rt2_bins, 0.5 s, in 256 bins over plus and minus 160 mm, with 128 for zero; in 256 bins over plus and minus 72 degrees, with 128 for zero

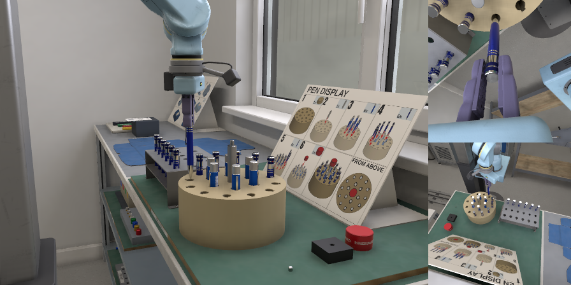R 133 -398 232, 0 0 -100, -87 49 0, 14. Camera -627 -163 350, 92 -35 -20, -36 -93 0

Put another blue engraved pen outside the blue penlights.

0 128 128 118 128 128 128 223
